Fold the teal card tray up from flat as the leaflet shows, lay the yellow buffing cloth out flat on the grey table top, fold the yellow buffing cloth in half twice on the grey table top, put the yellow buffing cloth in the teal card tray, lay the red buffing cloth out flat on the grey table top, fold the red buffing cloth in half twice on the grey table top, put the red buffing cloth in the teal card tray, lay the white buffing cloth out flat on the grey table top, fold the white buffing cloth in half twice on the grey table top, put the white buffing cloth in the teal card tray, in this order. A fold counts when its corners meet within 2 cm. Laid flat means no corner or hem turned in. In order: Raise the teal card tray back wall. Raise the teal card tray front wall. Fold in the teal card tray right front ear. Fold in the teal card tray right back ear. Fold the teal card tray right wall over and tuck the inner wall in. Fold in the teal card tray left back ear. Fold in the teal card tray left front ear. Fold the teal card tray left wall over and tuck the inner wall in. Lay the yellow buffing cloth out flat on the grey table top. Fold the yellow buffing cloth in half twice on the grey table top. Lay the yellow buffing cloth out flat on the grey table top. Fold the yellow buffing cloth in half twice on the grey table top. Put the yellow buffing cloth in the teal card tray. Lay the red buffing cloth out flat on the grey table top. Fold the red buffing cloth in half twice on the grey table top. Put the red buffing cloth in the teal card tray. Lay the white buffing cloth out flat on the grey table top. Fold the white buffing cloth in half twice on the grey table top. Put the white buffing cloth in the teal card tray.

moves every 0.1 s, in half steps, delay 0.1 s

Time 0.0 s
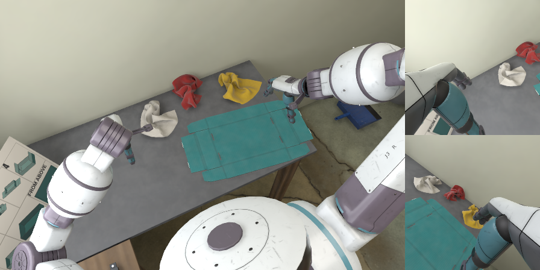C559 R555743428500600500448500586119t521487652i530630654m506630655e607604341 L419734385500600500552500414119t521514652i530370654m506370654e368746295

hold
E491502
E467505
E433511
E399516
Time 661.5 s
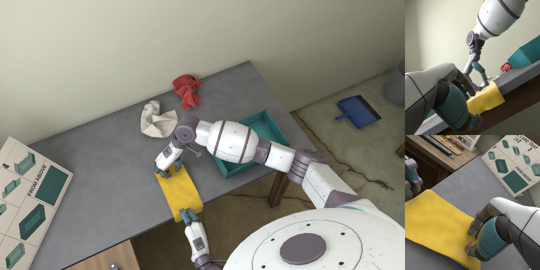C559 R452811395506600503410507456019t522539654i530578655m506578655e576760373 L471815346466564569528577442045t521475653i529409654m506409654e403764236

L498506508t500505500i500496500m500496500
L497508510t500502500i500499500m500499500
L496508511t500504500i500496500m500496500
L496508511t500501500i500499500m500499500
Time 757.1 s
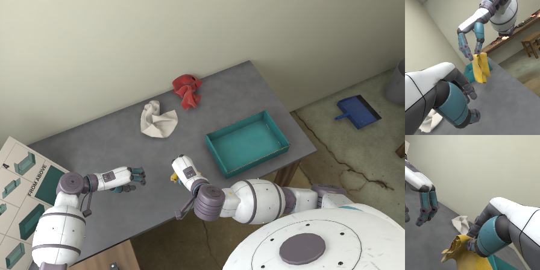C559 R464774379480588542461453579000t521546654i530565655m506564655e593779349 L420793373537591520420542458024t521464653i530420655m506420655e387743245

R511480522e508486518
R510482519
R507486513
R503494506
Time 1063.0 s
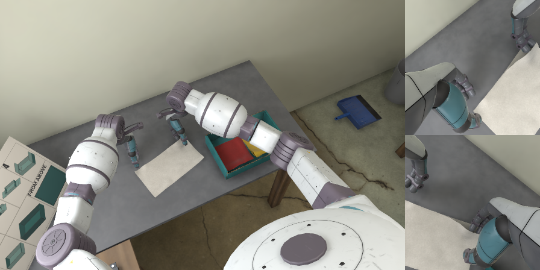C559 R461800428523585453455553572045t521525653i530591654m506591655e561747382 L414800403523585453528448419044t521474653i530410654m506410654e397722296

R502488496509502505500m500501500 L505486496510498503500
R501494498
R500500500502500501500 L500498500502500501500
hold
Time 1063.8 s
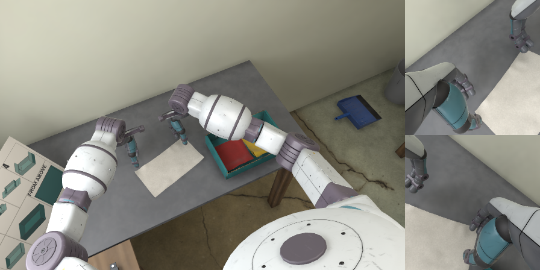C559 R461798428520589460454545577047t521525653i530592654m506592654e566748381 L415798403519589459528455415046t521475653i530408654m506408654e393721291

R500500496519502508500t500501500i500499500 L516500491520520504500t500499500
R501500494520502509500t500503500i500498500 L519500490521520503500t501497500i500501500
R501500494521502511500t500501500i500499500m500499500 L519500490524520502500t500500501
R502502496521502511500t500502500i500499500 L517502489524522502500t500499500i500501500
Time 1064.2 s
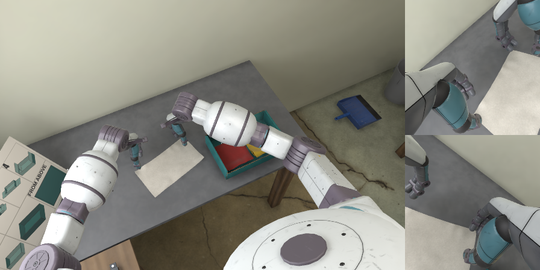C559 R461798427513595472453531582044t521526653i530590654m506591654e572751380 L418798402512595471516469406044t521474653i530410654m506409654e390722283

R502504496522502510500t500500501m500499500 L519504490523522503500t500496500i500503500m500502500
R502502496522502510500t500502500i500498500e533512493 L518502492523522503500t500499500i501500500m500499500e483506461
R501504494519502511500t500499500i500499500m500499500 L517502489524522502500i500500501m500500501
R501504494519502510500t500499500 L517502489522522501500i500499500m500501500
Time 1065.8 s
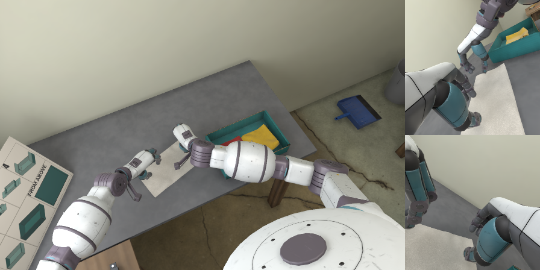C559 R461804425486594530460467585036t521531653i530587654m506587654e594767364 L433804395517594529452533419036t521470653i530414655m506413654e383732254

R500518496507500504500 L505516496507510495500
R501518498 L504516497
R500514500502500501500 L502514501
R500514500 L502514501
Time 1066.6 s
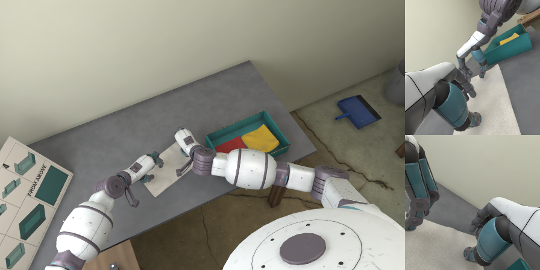C559 R461808425484593534461463584037t521530653i530586654m506587654e595770361 L434808395521593531449537422037t521471653i530414655m506413654e385738253

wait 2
Rt500499500 L500502500
R500502500
L500504500
R500504500 L500504500
L500504500
Rt500498500
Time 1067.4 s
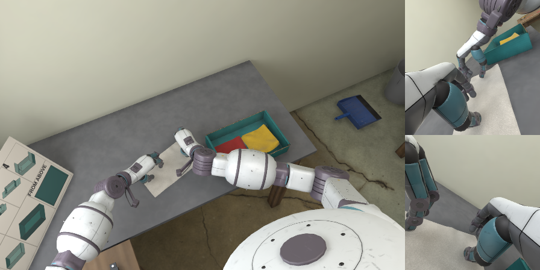C559 R461809425484593534461463584036t521530653i530586654m506587654e595770361 L434809395521593531449537422036t521470653i530414655m506413654e385738253

Lt500501500
L500504500
hold
Rt500497501 Lt500502500
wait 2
L501504498500498500500t500503501
R497504501500494500500 L503504495500494500500
R495504502500490500500t501496501 L505504491500490500500
R493504501500488500500 L506504489500488500500
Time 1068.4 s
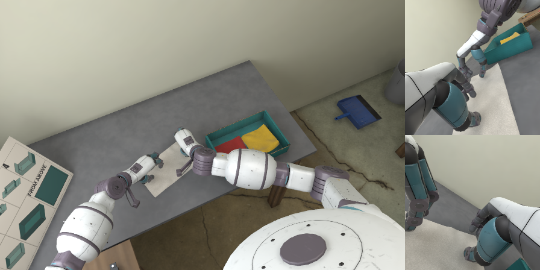C559 R461809425484593533460463584037t521530653i530586654m506587654e595770362 L434809394520593531451537421036t521470653i530414655m506413654e385737253

R493504501500488500500 L507504488501488498500t501504501
R491504500500488500500 L508504486501488498500
R491504500502486501500 L510504485500486500500t502504501
R489502499501484503500 L510504485500486500500
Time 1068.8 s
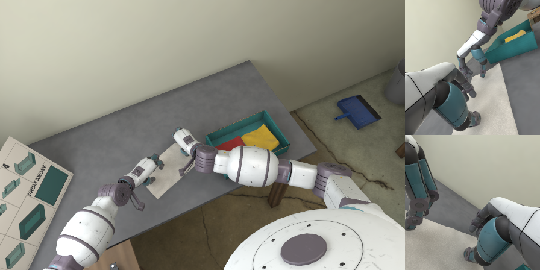C559 R460808424482593532452463580038t520529654i530586654m506587654e597768364 L435809392517593533458537417036t520470653i530414655m506413654e382733250

R489502499499484502500 L511504483500484500500
R489502499499484502500t503498500 L510506481500484500500t502504500
R490502497502484501500 L511506481500482500500
R489502494502482501500 L511504481500482500500
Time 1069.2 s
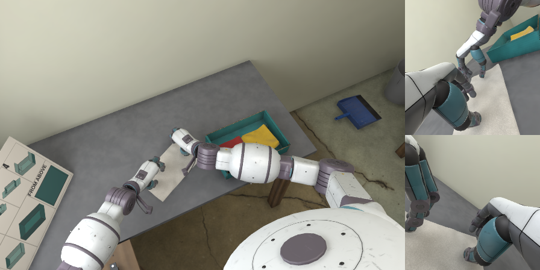C559 R458808424478593529444463574038t521528654i530586654m506587654e599765366 L437808389514593534467537413037t521470653i530414655m506413654e384739244

R488502493499480502500 L512504482502482501500
R487502495499480502500t501499500 L512504482502480501500
R488502493499482502500 L513504480500480500500
R488502493499480502500 L514506478500480500500t500503501
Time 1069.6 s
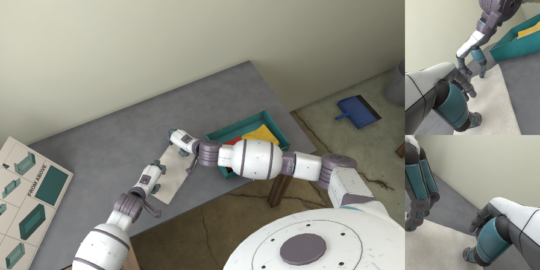C559 R455808422474593526434463566039t522528653i530586654m506587654e600761369 L440808385509593536479537410038t522472653i530414655m506413654e391751235

R487502491500480500500 L516504479502478501500
R487502491500480500500 L516504479502478501500
R486502488499478502500t500499500 L518506480499478502500t500503500
R488502489499478502500t500499500 L515506481499478502500
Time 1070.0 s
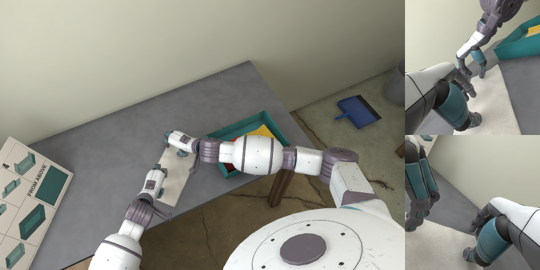C559 R452808420470593523426463556038t522528653i530586654m506587654e601757373 L443808381504593537492537408038t522472654i530414655m506413654e401763228

R486502488499480502500t499500500 L519504481500478500500
R487502486499480502500 L518504480500478500500
R485502485500478500500 L518504480501478503500t500502501
R487502486500478500500 L518504480501478503500
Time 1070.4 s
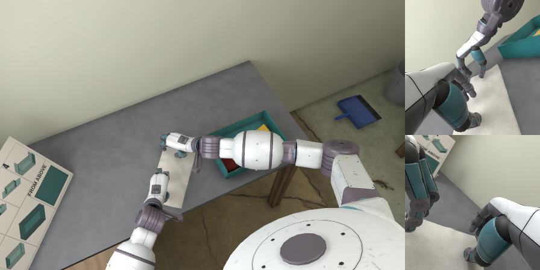C559 R449808417467593518418462544037t521529653i530586654m506587654e601751378 L446808377499593537506537407038t521471653i530414655m506413654e412773223

R488502484497478501500 L518504483499478502500
R488502484497480501500t501499501 L518504483500478500500
R484502482499480502500 L518504483500478500500
R485502481499480502500t502499501 L518506483499478502500
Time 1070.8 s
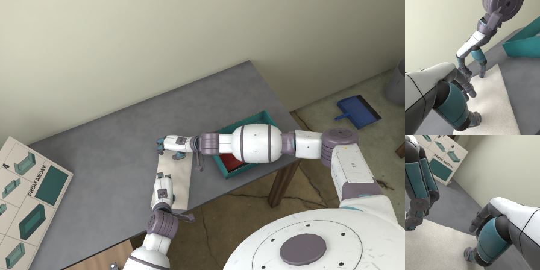C559 R447808414464593512413462530037t521529653i530586654m506587654e599743384 L449808373493593536520537409037t521471654i530414655m506413654e424781220

R487504482498480499500 L518504484499478502500
R487504482498480499500 L518504484499480502500t501504500
R488502480497480501500 L517504486499480502500
R488502480499480502500t502497500 L516504488500480500500
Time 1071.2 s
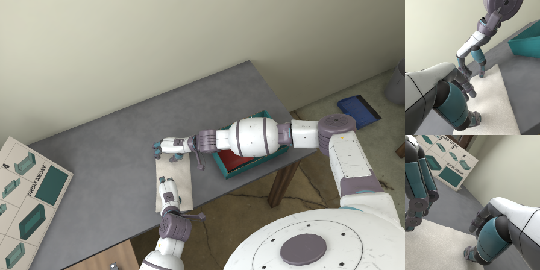C559 R443808409463592507409462516036t521530654i530586654m506587654e594729392 L453808369487593534535537414037t521471653i530414655m506413654e439789218

R490502481500482500500 L517504486500482500500
R490502481498482499500 L516504488499482502500
R490502481498484499500 L515504490499482502500
R491502484498484499500 L515504490499484502500
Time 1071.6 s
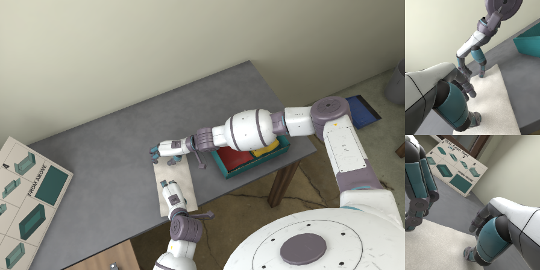C559 R441808405462592502408462503038t522529653i530586654m506587654e585714399 L456809366483593532546537419037t521471653i530414655m506413654e450793218

R492502482498484499500t500498500 L515504490500484500500
R491502484500486500500 L512504491500484500500
R492502482498488499500 L511504492499486502500t500504501
R493502483498488499500t500499500 L511504492499488502500
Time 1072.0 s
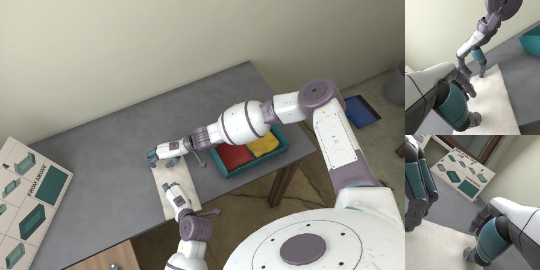C559 R440808402461592498408461495038t522528653i530586654m506587654e577704402 L458809365480593531554537424037t522471653i530414655m506413654e457795218

R494502485500488500500 L511504492500488500500
R494502485500488500500 L508504493500488500500
R495502488500490500500 L507504495
L504504497499496502500
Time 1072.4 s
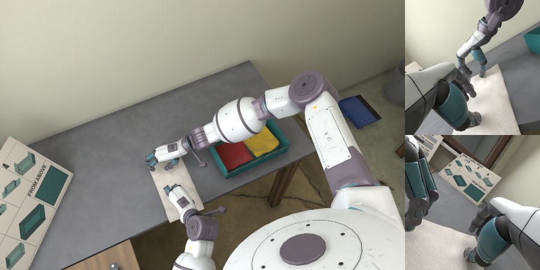C559 R439808398462592495409461487038t521528653i530586654m506587654e569696403 L460809363477593529560537429037t521471653i530414655m506413654e464797218

Rt501499501 Lt500505500
hold
Rt501500501
hold
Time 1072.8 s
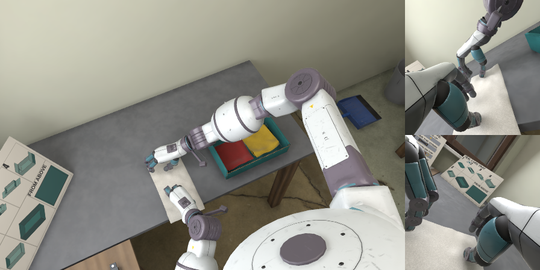C559 R439808397462592494409462485038t521529654i530586654m506587654e567694403 L460809363476593528561537430037t521471653i530414655m506413654e466797219

Lt500504501e478494502
Le442488510
Rt501499500 L500504500e418480517
Le411476522
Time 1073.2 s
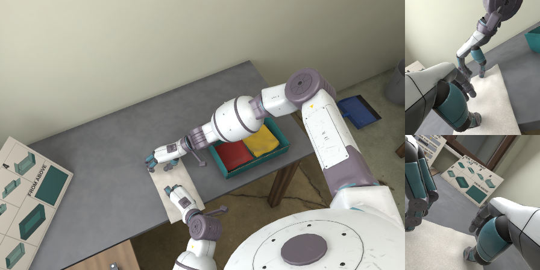C559 R439808397462592494409462485037t522529654i530586654m506587654e567694403 L461808363476593528561537430038t521472653i530414655m506413654e460796220

Le411472525
Le415470527
Lt500503501e418468530
Rt500499499 Le421466532
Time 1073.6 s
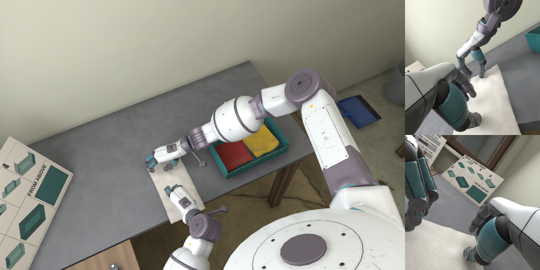C559 R439808397462592494409462485037t522529654i530586654m506587654e567694403 L461808363476593528561537430038t521472653i530414655m506413654e443791225

Le425464534
Le428462536
Le433460536
Le436458538
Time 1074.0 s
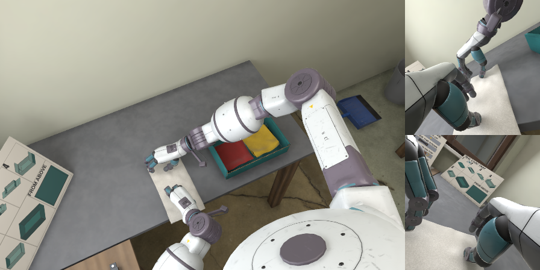C559 R439809397462592494409462485037t522529653i530586654m506587654e567694403 L461808363476593528561537430037t521471654i530414655m506413654e424781234

Rt500499501 Le440456540
Rt500499501 Lt501503500e443454542
Le448454542
Le451454544
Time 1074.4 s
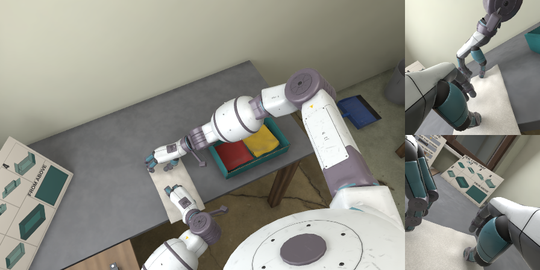C559 R438808397462592494409462485038t522529653i530586654m506587654e567694403 L461808363476593528561537430037t521471653i530414655m506413654e415774240

Le454452543
Le457450545
Le462452545
Le473466533
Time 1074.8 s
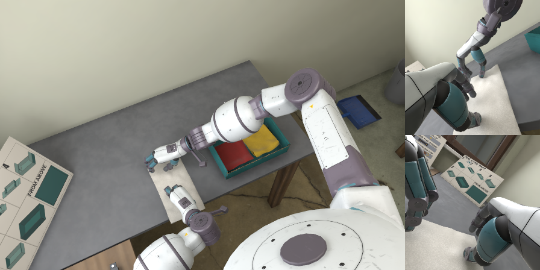C559 R438808397462592494409462485037t522529653i530586654m506587654e567694403 L461808363476593529561537430038t521472653i530414655m506413654e403762251

hold
Lt501502500
Rt499498500
hold
Lt500504501i500499500m500499500
L500498500502500501500
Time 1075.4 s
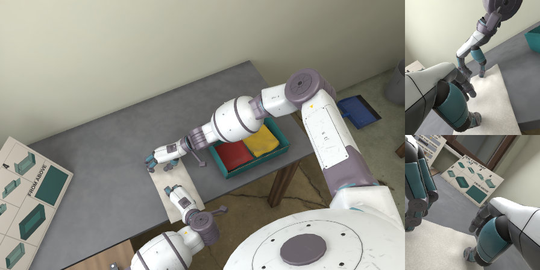C559 R438808397462592494409462485038t521529653i530586654m506587654e567694403 L461809362476593528561537430037t522471653i530414655m506413654e402760253

L502490496504502505500i500499500
L503484490506504506500t500504500i500498500m500499500
L503482490506504506500t500499500i500499500m500500501
L507486483508504507500t500500499i500497500m500498500
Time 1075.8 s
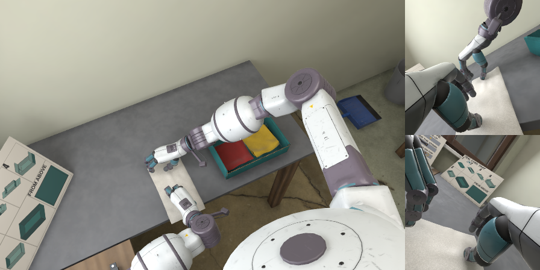C559 R438808397462592494409462485038t521529653i530586654m506587654e567694403 L461806361474591532559541430043t521475654i530412655m506411655e401760252

L514492471510508510500t500498500i500499500m500499500e493496483
L518496462514512512500t500502500i500497500m500496500
L518496462517512511500t499500500i499500500m500499500
L516504466517512511500t500503500i500497500m500497500
